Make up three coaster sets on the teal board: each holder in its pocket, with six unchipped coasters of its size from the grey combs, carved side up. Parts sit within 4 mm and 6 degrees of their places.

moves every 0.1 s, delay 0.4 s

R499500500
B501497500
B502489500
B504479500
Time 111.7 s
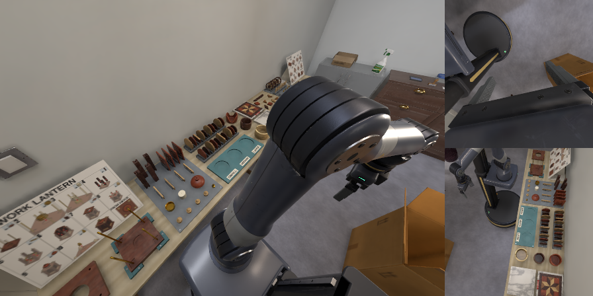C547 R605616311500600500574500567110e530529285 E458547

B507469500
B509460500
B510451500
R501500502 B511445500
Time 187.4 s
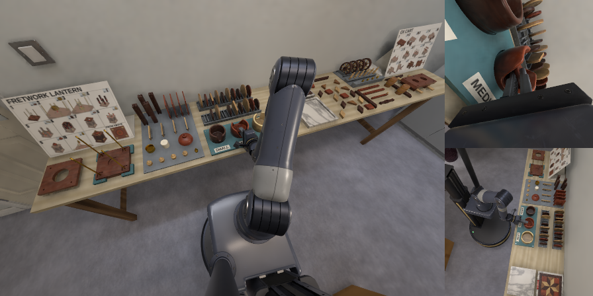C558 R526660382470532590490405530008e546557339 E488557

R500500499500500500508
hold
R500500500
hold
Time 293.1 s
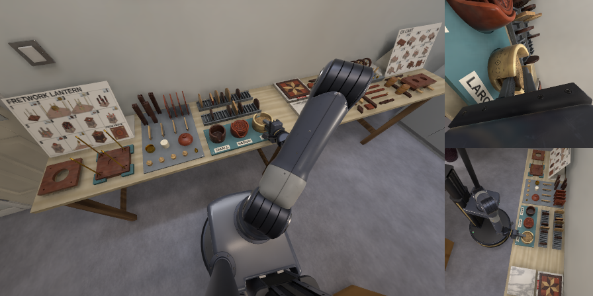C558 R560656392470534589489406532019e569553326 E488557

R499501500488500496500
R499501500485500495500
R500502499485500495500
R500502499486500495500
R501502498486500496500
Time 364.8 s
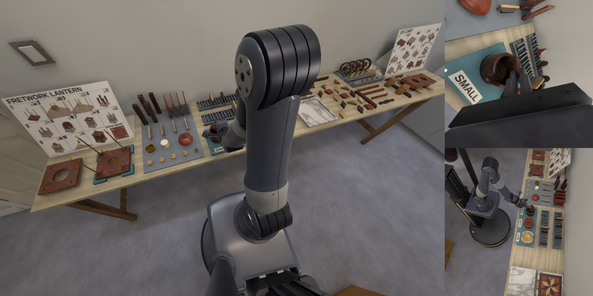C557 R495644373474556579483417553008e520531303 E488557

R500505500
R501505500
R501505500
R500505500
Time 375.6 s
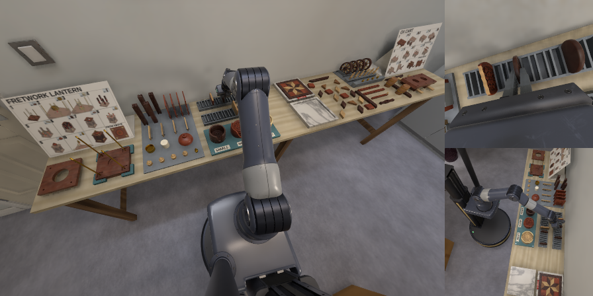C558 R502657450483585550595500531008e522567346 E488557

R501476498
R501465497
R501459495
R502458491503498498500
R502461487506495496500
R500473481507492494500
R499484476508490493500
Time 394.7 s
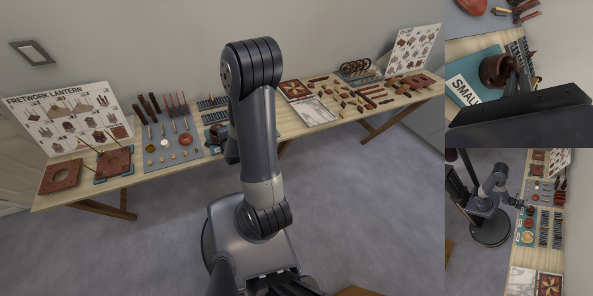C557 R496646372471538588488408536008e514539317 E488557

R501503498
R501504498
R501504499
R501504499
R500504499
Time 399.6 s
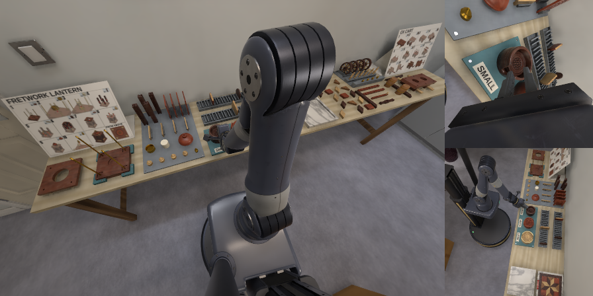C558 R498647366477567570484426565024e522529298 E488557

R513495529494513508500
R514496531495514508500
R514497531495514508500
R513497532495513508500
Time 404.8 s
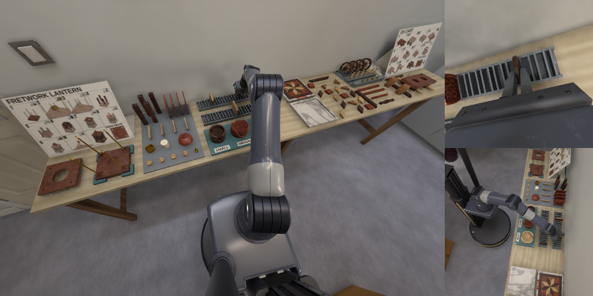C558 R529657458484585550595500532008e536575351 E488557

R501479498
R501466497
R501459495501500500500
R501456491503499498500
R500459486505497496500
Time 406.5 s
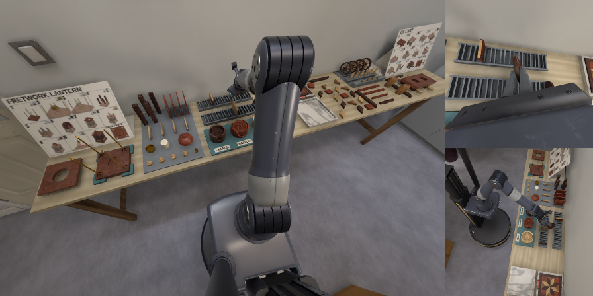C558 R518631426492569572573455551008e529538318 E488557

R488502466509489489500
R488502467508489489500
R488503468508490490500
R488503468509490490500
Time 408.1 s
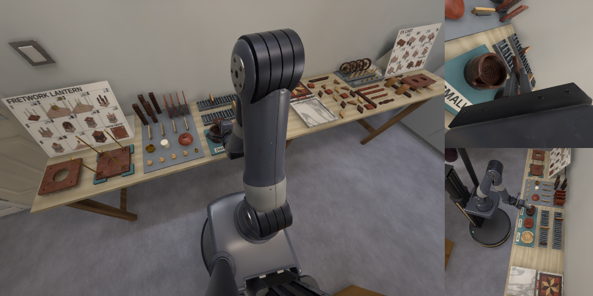C557 R497641374472535589494406535008e517537314 E488557

hold
R501499500500500500500
R501499500
hold
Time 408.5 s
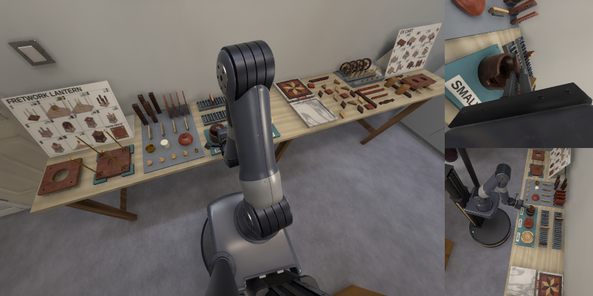C558 R496646371470534589489406532008e513542321 E488557

R501502499
R501505499
R501505499
R501504500
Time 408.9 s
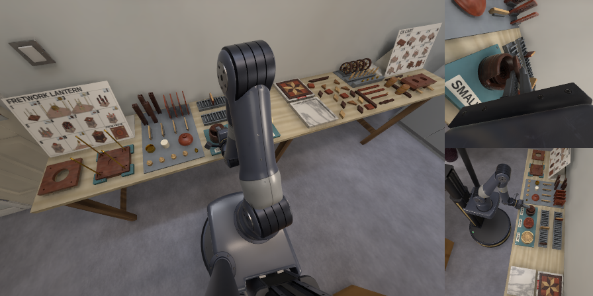C558 R496646371470534589489406532008e513542321 E488557

R501504500
R500505500
R500505500
R501504500
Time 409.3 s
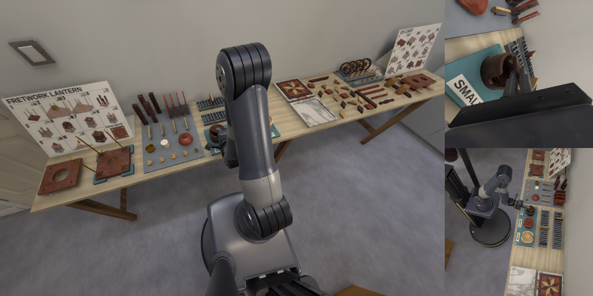C558 R496648371470534589489406532008e512544323 E488557

R501504500
R501503500
R500503500
R500503500
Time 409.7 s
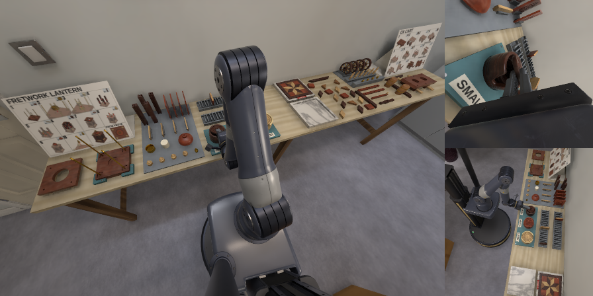C558 R496651371470534589489406532008e511546326 E488557

R500503500
R501502500
hold
hold
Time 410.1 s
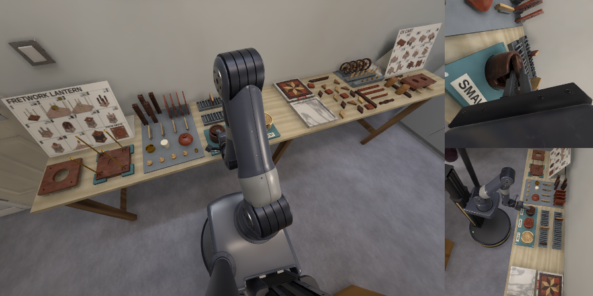C558 R496652372470534589489406532008e510548328 E488557

hold
hold
hold
R501500500
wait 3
R500500499500500500515
R500500499500500500509
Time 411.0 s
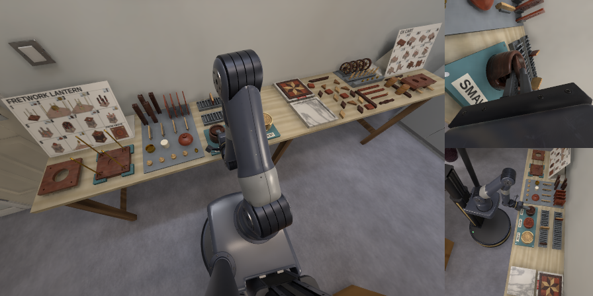C558 R496653372470534589489406532008e510549328 E488557

hold
hold
hold
R501499500
hold
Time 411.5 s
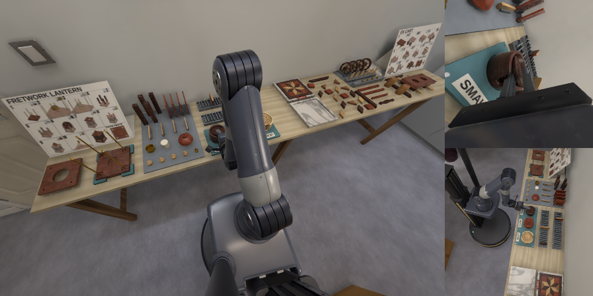C558 R496653372470534589489406532023e510549329 E488557

hold
hold
hold
R501501500494500498500
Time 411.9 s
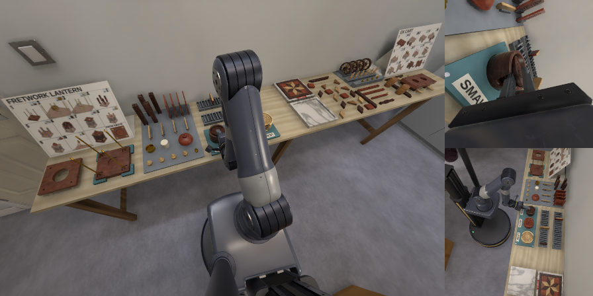C558 R496653372470534589489406532017e510549328 E488557

R501501500488500496500
R501500499485500495500
R501501499484500495500
R500501499484500495500
R500500499486500495500
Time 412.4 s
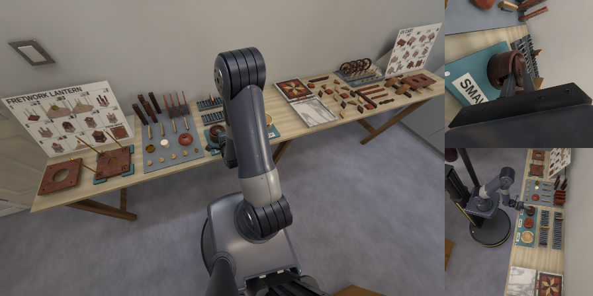C558 R496654372471542586486409540017e512544323 E488557

R501497496491500497500
R503495494
R504494492
R504493491
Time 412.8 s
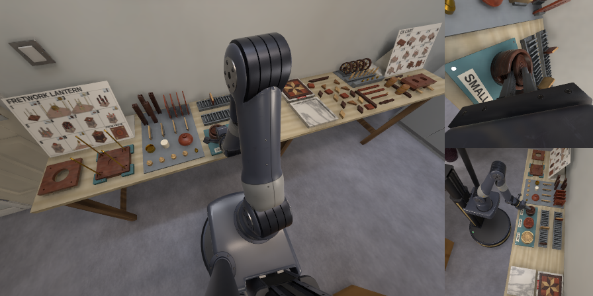C557 R496654372475561575481420557017e516536314 E488557

R504492490
R503491491
R503491491
R503492492
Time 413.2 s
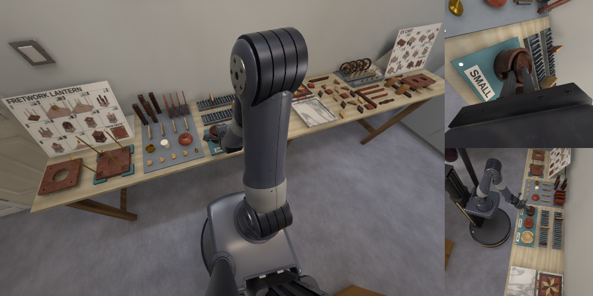C558 R497652369476565572479424562017e519533307 E488557

hold
hold
hold
hold
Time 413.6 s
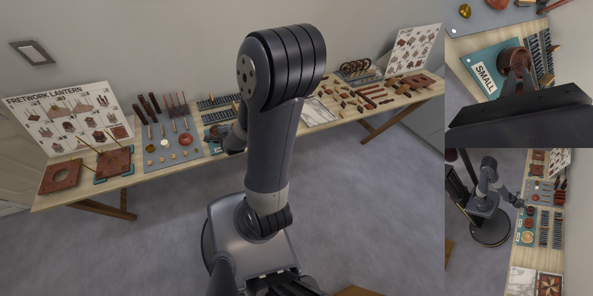C557 R498648365476565572479424562017e521529300 E488557

R500492501498503503507
R500486504496507506500
R503484508494510508500
R508487513493512509500
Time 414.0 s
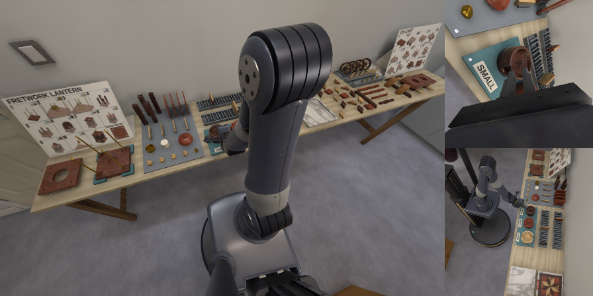C557 R498648365476565572479424562017e521529299 E488557

R515492517493513508500
R520496520493514506500
R522498522494514506500
R522499522494514506500
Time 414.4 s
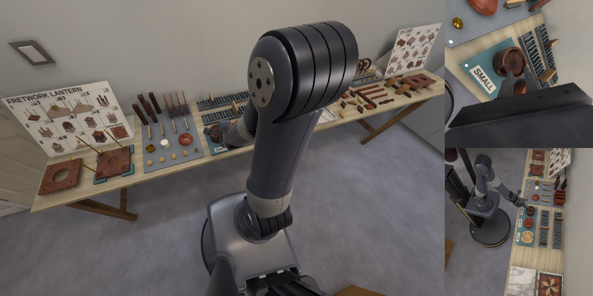C557 R499642368478568570497428570024e525526292 E488557

R524499522493514507500
R524498522494514507500
R525499522494514507500
R525500523494514507500
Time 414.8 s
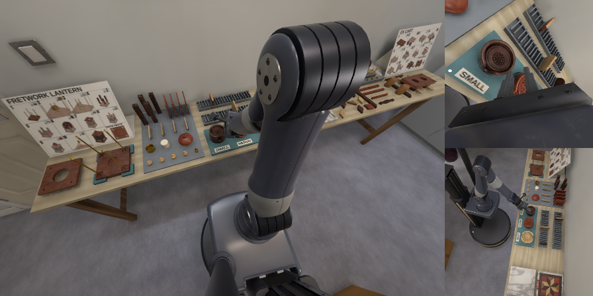C557 R508641378486574566519436575024e527527294 E488557

R526500523494514507500
R526499523494514507500
R525499524494513507500
R525500524494513507500
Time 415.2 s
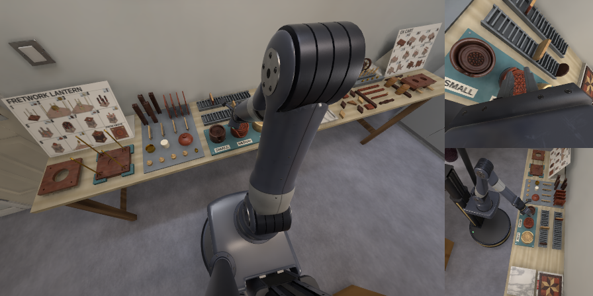C557 R517640386491578562539446574024e529528298 E488557

R525501524495513508500
R526501525495514508500
R528501527494514508500
R528500527494513508500
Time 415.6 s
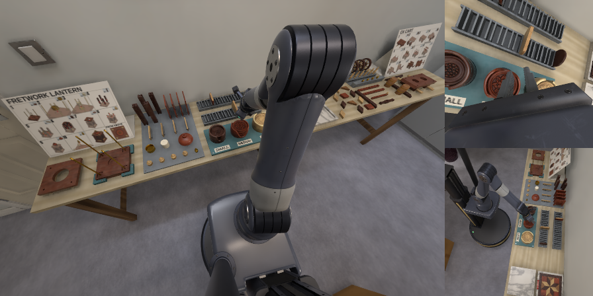C558 R529640398494583555561460568024e533531307 E488557

R529500528495513508500
R529501529496514508500
R529501528496513509500
R529501528495513509500
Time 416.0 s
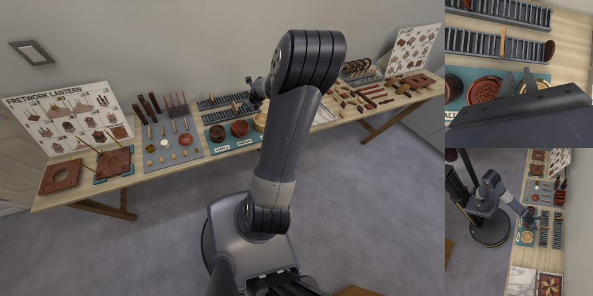C558 R541641410494587549578474557024e538536316 E488557

R525505526494512509500
R519509523495510509500
R510513517497507506500
R502515509499503502500
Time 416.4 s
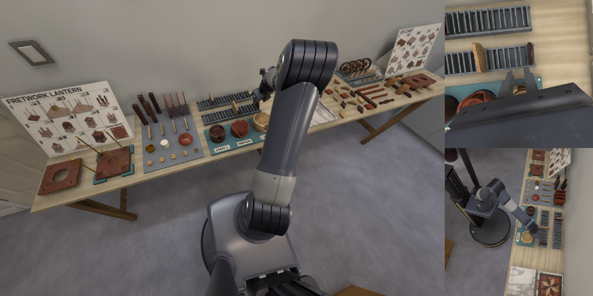C558 R552642421492589544589487543024e543542324 E488557

R498510504
R500502501500500500500
hold
hold
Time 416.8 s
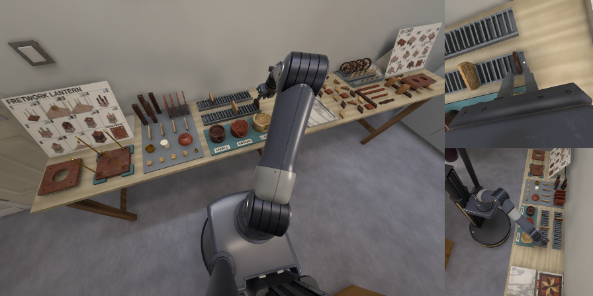C558 R558647430487591539595500531024e549554335 E488557

hold
hold
R499499499
R499498498
hold
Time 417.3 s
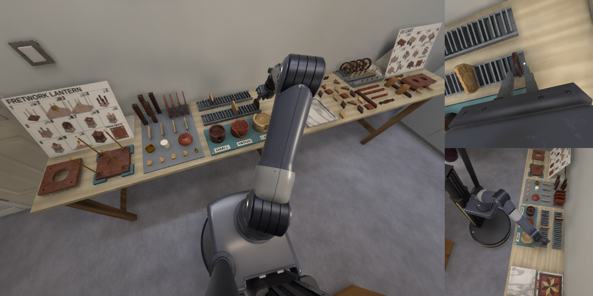C558 R558648431487591539595500531024e549554335 E488557

R500499499
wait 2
R500502500
R499506502
R498510504
R497511504
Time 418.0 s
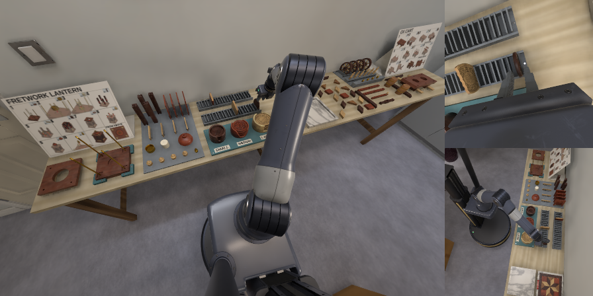C558 R558648430488591539595500531024e549554335 E488557

R497512504
R498511504
R498509503
R498506502
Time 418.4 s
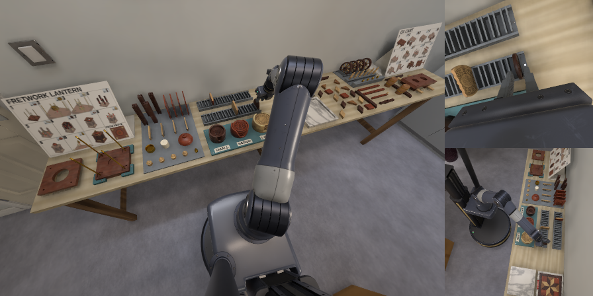C558 R557652432487591539595500531024e549557338 E488557

hold
R500500499
hold
hold
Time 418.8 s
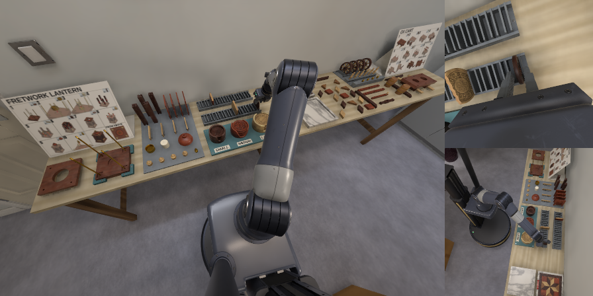C558 R557656434487591539595500531024e549559340 E488557

R500499499500499500476
hold
hold
hold
hold
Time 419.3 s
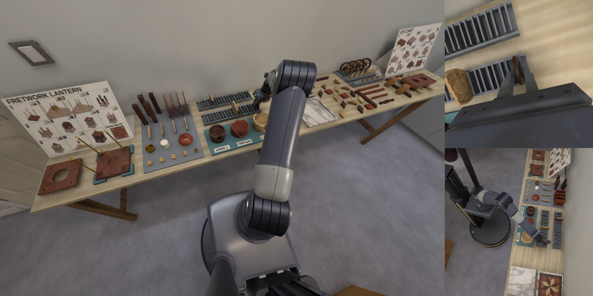C558 R556657434487591539595500531023e548560340 E488557

hold
R500487499
R501475498
R502463496
R501458495501500500500
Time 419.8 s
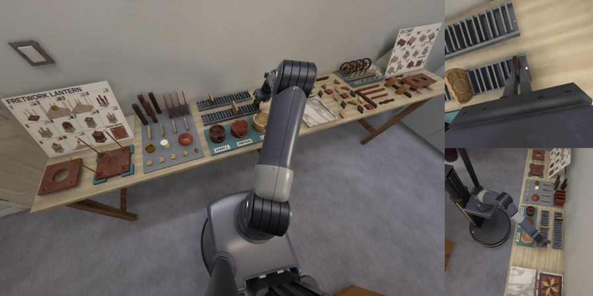C558 R556657434487591539595500532008e549560340 E488557

R499458492504499497500
R496463487507497494500
R488474482509493492500
R482486480510491490500
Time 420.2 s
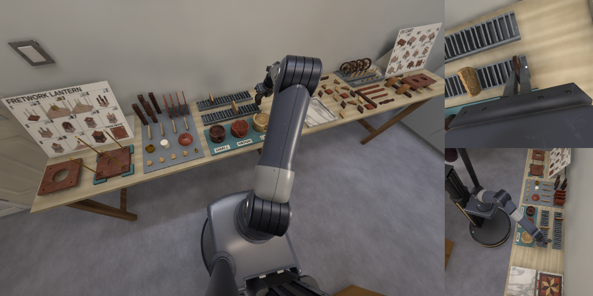C558 R557643433487591539595499532008e548553335 E488557

R478494478510490489500
R476497477510490490500
R476498477509490490500
R476498476509489490500
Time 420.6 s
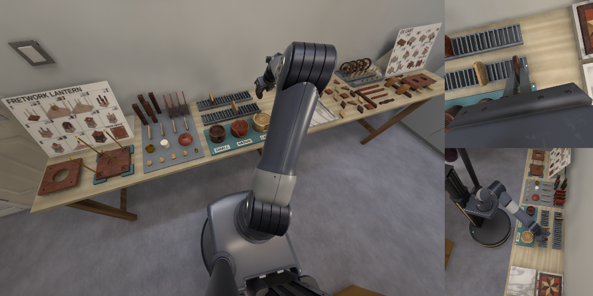C558 R552631426494586550591484539008e543542323 E488557

R477499477509489490500
R477500478509489490500
R477500478509489490500
R478500478509489490500
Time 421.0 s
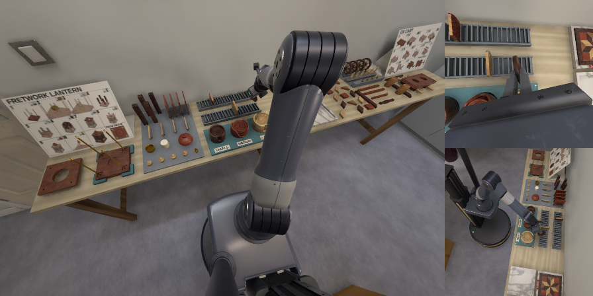C558 R543630418498580560581466548008e538536315 E488557

R478501478509489490500
R478501478509489491500
R477502478509488491500
R477502478509488491500
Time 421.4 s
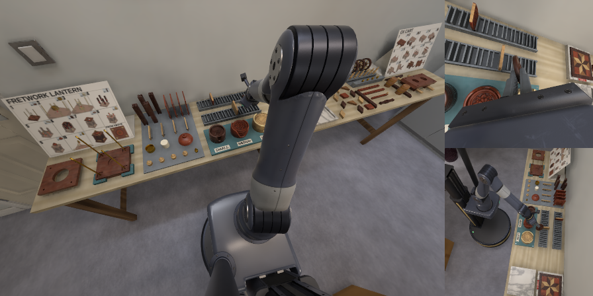C558 R532631407499570572563445555008e533530305 E488557

R477503478510488491500
R477503478510488491500
R477503478509488491500
R477503478509488491500
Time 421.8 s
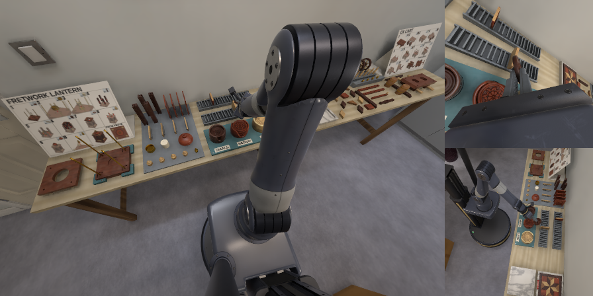C558 R523631399495561579547432556008e531529301 E488557

R478503478510488491500
R478504478510488492500
R478507479509488492500
R479511480509488491500
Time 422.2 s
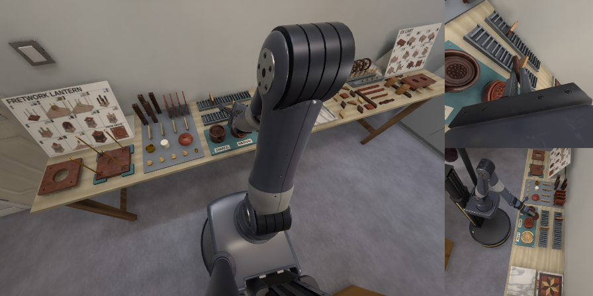C557 R512633388487549586524417551008e527529300 E488557

R480518481509488490500
R482525482508488490500
R486524486505492493500
R491517491503496497500
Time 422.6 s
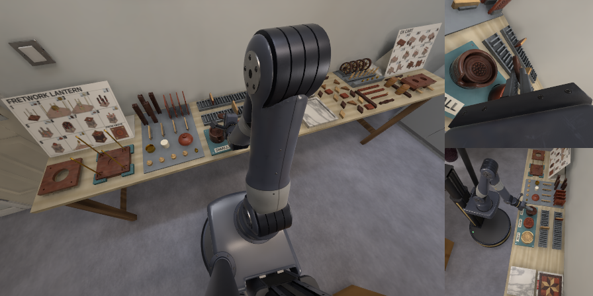C557 R502636379477539589504409541008e522531306 E488557

R496510495
hold
hold
hold
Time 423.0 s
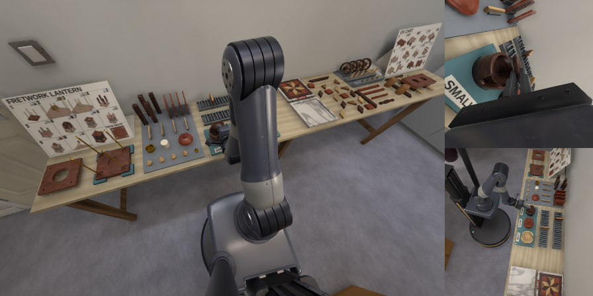C558 R496645372470534589489406532008e514541320 E488557

hold
hold
R501500500
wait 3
R501501499
